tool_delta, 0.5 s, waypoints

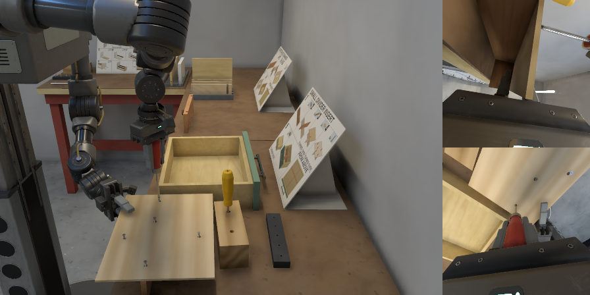R -177 454 885, -1 100 1, -62 0 -78, 27. L -245 581 826, 67 0 -74, 0 -100 0, 22. Base. Camera 1469, 0 42 91, 100 0 0

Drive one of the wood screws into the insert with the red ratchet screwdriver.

R502498505502499643473 L501500500500500500500 B500500500
